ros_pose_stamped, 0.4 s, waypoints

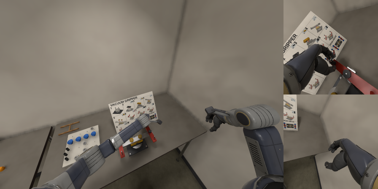R 393 -391 369, 0 0 -100, 92 -39 0, 44, tips 15 18 124, 24 76 125, 6 76 125, -10 40 66, -22 39 59. L 585 -78 136, 5 -3 -100, -98 17 -6, 29, tips 14 -25 124, 24 -69 126, 6 -69 125, -10 -40 62, -21 -39 56. Base. Camera 120 -8 804, 79 -5 -61, -7 -100 0
right_pose: {position: {x: 0.3933, y: -0.3913, z: 0.3686}, orientation: {x: -0.834, y: -0.552, z: -0.001, w: 0.000}}
right_gripper: {position: 0.0437}
right_thumb: {thumb_x: 0.0146, thumb_y: 0.0176, thumb_z: 0.1242}
right_index: {index_x: 0.0239, index_y: 0.0764, index_z: 0.1252}
right_middle: {middle_x: 0.0063, middle_y: 0.0762, middle_z: 0.1254}
right_ring: {ring_x: -0.0098, ring_y: 0.0401, ring_z: 0.0659}
right_little: {little_x: -0.0215, little_y: 0.0388, little_z: 0.0593}
left_pose: {position: {x: 0.5845, y: -0.0780, z: 0.1360}, orientation: {x: -0.644, y: 0.764, z: -0.027, w: 0.013}}
left_gripper: {position: 0.0291}
left_thumb: {thumb_x: 0.0143, thumb_y: -0.0249, thumb_z: 0.1244}
left_index: {index_x: 0.0241, index_y: -0.0692, index_z: 0.1258}
left_middle: {middle_x: 0.0064, middle_y: -0.0689, middle_z: 0.1250}
left_ring: {ring_x: -0.0101, ring_y: -0.0401, ring_z: 0.0617}
left_little: {little_x: -0.0214, little_y: -0.0390, little_z: 0.0560}
base: {forward: 0.0000, left: 0.0000, turn_left: 0.000}

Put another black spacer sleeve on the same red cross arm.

right_pose: {position: {x: 0.3933, y: -0.3912, z: 0.3686}, orientation: {x: -0.834, y: -0.552, z: 0.000, w: 0.000}}
right_gripper: {position: 0.0442}
right_thumb: {thumb_x: 0.0147, thumb_y: 0.0176, thumb_z: 0.1242}
right_index: {index_x: 0.0239, index_y: 0.0764, index_z: 0.1251}
right_middle: {middle_x: 0.0063, middle_y: 0.0769, middle_z: 0.1249}
right_ring: {ring_x: -0.0099, ring_y: 0.0402, ring_z: 0.0659}
right_little: {little_x: -0.0213, little_y: 0.0387, little_z: 0.0593}
left_pose: {position: {x: 0.5806, y: -0.0663, z: 0.2087}, orientation: {x: -0.644, y: 0.764, z: -0.027, w: 0.013}}
left_gripper: {position: 0.0296}
left_thumb: {thumb_x: 0.0153, thumb_y: -0.0246, thumb_z: 0.1245}
left_index: {index_x: 0.0241, index_y: -0.0686, index_z: 0.1258}
left_middle: {middle_x: 0.0066, middle_y: -0.0690, middle_z: 0.1250}
left_ring: {ring_x: -0.0100, ring_y: -0.0401, ring_z: 0.0657}
left_little: {little_x: -0.0206, little_y: -0.0388, little_z: 0.0590}
